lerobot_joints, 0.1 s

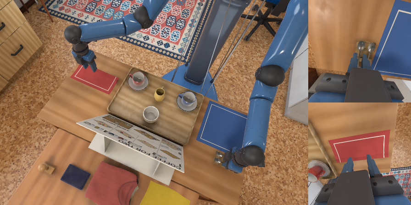R joints 41 28 71 3 -102 -41, 475 -543 96, 0 7 -100, 1 -100 -7, 43. L joints 5 36 48 0 -84 -95, 634 266 44, 0 0 -100, -100 0 0, 16. Torso joints 694. Base. Camera 891 -58 926, -41 -11 -91, -40 91 7
{"right_j1.pos": 40.9, "right_j2.pos": 28.1, "right_j3.pos": 70.9, "right_j4.pos": 2.9, "right_j5.pos": -101.7, "right_j6.pos": -40.6, "right_grip.pos": 46, "left_j1.pos": 5.2, "left_j2.pos": 36.2, "left_j3.pos": 47.9, "left_j4.pos": 0.0, "left_j5.pos": -84.1, "left_j6.pos": -95.3, "left_grip.pos": 17, "t1.pos": 693.8, "forward.pos": 0.0, "left.pos": 0.0, "turn_left.pos": 0.0}

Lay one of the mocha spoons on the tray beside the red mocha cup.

{"right_j1.pos": 40.9, "right_j2.pos": 28.1, "right_j3.pos": 70.9, "right_j4.pos": 2.9, "right_j5.pos": -101.7, "right_j6.pos": -40.7, "right_grip.pos": 46, "left_j1.pos": 5.2, "left_j2.pos": 36.5, "left_j3.pos": 46.3, "left_j4.pos": 0.0, "left_j5.pos": -82.9, "left_j6.pos": -95.3, "left_grip.pos": 17, "t1.pos": 693.8, "forward.pos": 0.1, "left.pos": 0.1, "turn_left.pos": 0.0}
